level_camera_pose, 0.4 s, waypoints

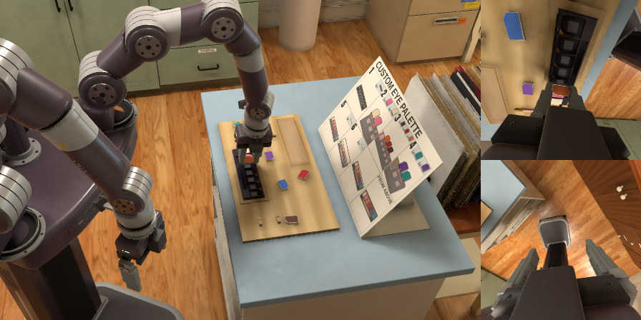R -182 906 578, 0 100 0, -36 0 -93, 94. L 28 1099 1053, -11 99 11, -98 -9 -18, 33. Base. Camera 1153, 0 73 69, 100 0 0
R455727395500600500464500407094 L507775513489599511402491482033 B500500500

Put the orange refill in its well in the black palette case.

R455727394 L507776514488599512402491482000
